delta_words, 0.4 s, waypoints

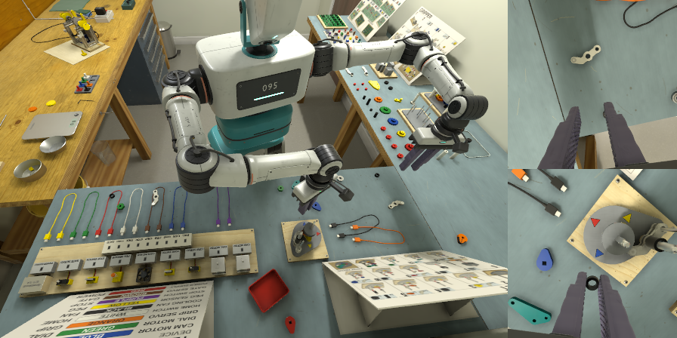R 186 688 342, 0 100 0, -81 0 -59, 17. L 561 630 479, 0 100 1, -100 0 -2, 32. Base. Camera 782, 2 81 59, 100 -2 0

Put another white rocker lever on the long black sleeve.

R right 11 up 67 near 53 tipaway 0 close 17 L left 1 down 51 near 47 cw 36
